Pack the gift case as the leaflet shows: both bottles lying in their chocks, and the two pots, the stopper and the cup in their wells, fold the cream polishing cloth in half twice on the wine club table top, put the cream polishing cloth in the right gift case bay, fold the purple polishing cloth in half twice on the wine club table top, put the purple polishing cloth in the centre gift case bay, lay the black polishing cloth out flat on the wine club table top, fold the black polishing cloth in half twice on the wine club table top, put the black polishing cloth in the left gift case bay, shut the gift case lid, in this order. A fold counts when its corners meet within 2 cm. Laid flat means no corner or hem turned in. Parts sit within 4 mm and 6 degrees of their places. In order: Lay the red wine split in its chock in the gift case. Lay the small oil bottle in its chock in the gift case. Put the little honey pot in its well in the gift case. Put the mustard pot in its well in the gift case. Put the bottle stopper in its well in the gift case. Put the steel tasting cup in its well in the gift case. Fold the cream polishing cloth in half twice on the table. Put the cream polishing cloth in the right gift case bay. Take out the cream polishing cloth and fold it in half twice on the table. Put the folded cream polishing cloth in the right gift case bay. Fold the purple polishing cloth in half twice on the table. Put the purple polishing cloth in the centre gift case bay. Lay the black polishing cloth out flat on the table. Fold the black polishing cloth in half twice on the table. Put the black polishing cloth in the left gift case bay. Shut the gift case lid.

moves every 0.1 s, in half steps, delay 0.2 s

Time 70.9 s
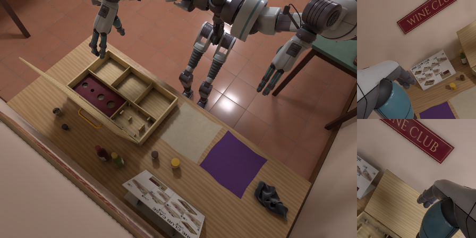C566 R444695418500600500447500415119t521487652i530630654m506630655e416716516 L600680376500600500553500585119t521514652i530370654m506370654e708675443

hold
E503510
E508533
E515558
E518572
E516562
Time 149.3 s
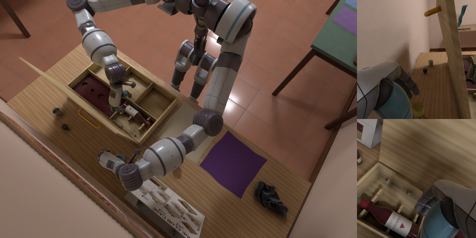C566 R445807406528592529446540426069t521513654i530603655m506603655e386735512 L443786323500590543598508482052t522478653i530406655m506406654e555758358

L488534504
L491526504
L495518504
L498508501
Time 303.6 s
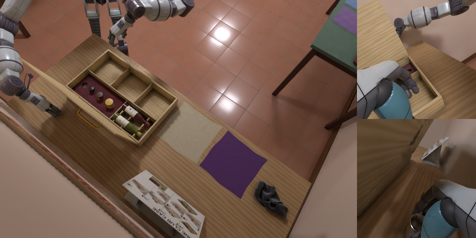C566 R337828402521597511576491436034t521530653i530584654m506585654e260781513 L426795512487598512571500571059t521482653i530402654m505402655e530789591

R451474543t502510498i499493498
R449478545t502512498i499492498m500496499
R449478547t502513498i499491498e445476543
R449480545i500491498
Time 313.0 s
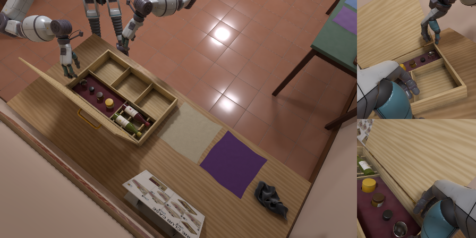C566 R366805457513599492488494401048t522525653i530592654m506594654e257790522 L444794506491599506545499589051t521477653i530407655m505405655e537781601

R454480515504484508500m500500501 L538500489500482496500t500501500i500501500
R446488515502484506500t500499500m500499500 L538498489498482494500i500499500
R442488515502484504500i500500501e435454539 L538498489498480494500
R444490517502484504500i500499500 L538498487498480494500t500499500i501500500m500501500
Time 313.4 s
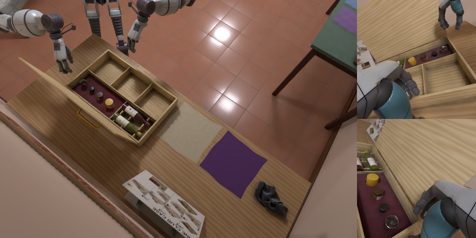C566 R358799461508600497501496400049t522524653i530592654m506593655e249783524 L453795503492600505533498594050t521477653i530407655m505406655e538778605

R446492515502486504500 L538500485498480496500i500501500
R446492515502486504500 L540500485498482496500t500498500i500502500
R446490515502484504500t500501500 L540500487498482496500t501494499i500505499m500502499
R446490515502484504500t500503500i500498500m500499500 L538498489498480494500t500500501i500501500m500501500
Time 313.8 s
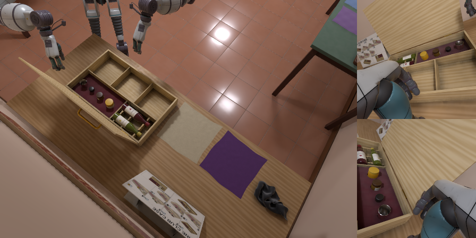C566 R346797464505600498512497401048t522524653i530591654m506592654e237774532 L461794500495600502519499598050t521477653i530407655m505407655e540776607

R444490515500484504500t500501500i500499500 L538500489500480494500t500496500i500503500m500502500
R444492515500484504500t500502500 L538500487500482494500t500501501i500499501
R444492515502486504500t500499500 L536498487498482496500
R458494511502490504500 L528500492498486496500
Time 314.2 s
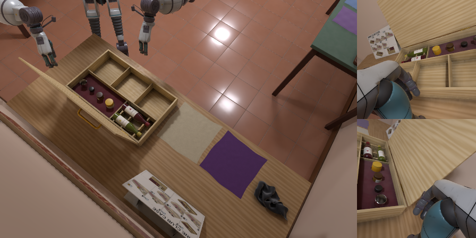C566 R335795468502600499524498403045t522525653i530590654m506591654e226763543 L469794498497600501506499600044t522474653i530410654m505409654e541774609

R472496508502492502500 L520502494500490496500t500501500
R488498504 L510502496
hold
R500500498500500500500
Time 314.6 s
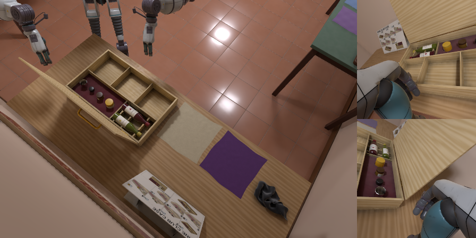C566 R327794470500600500531500405046t522525653i530590654m506591654e219754551 L474794496500600500497500600045t522475653i530409655m505409654e541773610

hold
E501498
E515484
E535464
E549451
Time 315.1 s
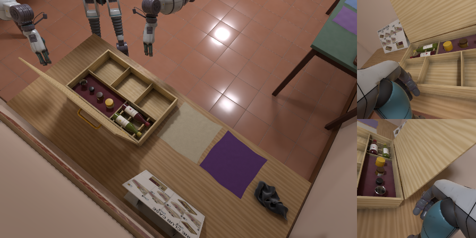C566 R327794470500600500531500405046t522525653i530590654m506591654e218753552 L474794496500600500497500600045t521475653i530409655m505409654e541773609

E544457
hold
hold
hold
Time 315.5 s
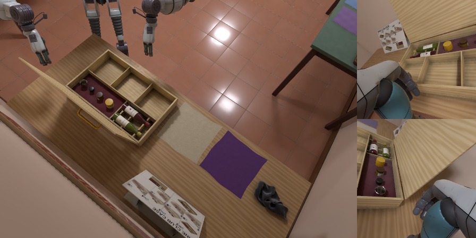C566 R327794470500600500531500405046t522525653i530590654m506591654e218753552 L474794496500600500497500600045t521475653i530409655m505409654e541773609

hold
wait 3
B500501499
B500504497
B500508495
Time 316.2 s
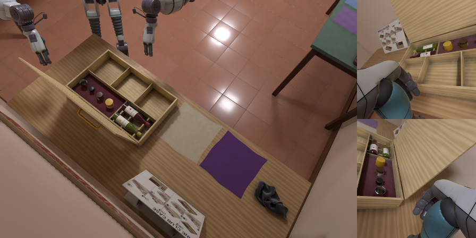C566 R327794470500600500531500405046t522525653i530590654m506591654e218753552 L474794496500600500497500600045t521475653i530409655m505409654e541773609

B501513492
B501517489
R504500501 B501520486
B501524484
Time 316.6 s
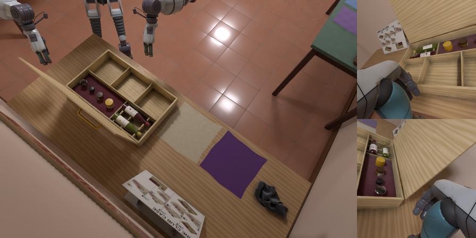C566 R327794471500600500530500405046t522525653i530590654m506591654e220753554 L475794495500600500498500600045t521475653i530409655m505409654e544773608

B502527482
L502500500 B502530481
B502532479
B503535477
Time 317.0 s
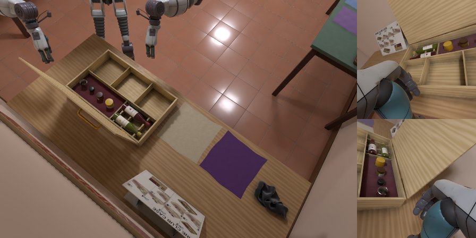C566 R330794474500600500525500403046t522525653i530590654m506591654e227753562 L479794492500600500502500600045t521475653i530409655m505409654e552773601

B503537475
B503539474
B503540474
B503540474
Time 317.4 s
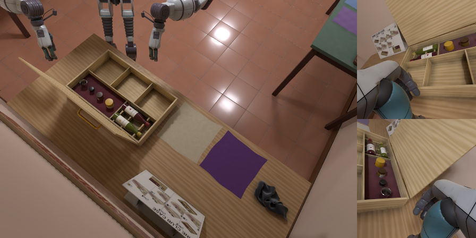C566 R335794479500600500519500402046t522525653i530590654m506591654e237753573 L484794487500600500509500600045t521475653i530409655m505409654e565773591

B503540473
B503541473
B503540473
B502539474
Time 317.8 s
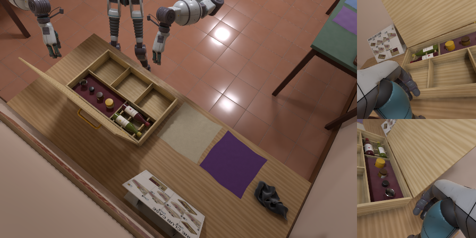C566 R340794484500600500512500401046t522525653i530590654m506591654e250753586 L490794481500600500516500599045t521475653i530409655m505409654e578773579

B502538475
B502537476
B503534477
B502532479
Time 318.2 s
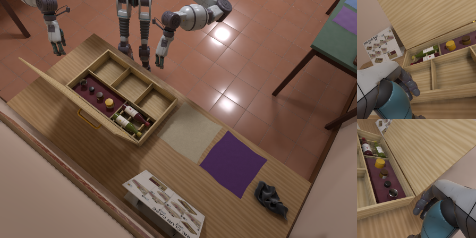C566 R346794489500600500504500400046t522525653i530590654m506591654e264753597 L496794474500600501524499597045t521475653i530409655m505409654e590773565

B502529481
B502526483
B502523485
B501519487
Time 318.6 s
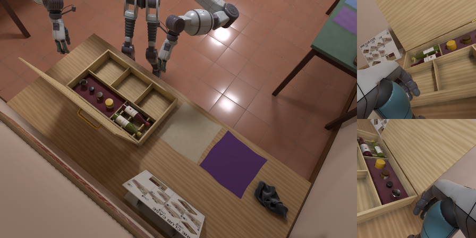C566 R352794492500600500498500400046t522525653i530590654m506591654e276753605 L500794468500600501530499596045t521475653i530409655m505409654e600773553

B500515489
B500511492
B500507495
B501504498
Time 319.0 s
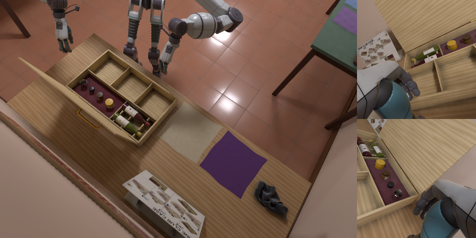C566 R355794494500600500494500400046t522525653i530590654m506591654e283753610 L502794464500600501533499594045t521475653i530409655m505409654e605773546

hold
B500502500
B500504499
B501506498
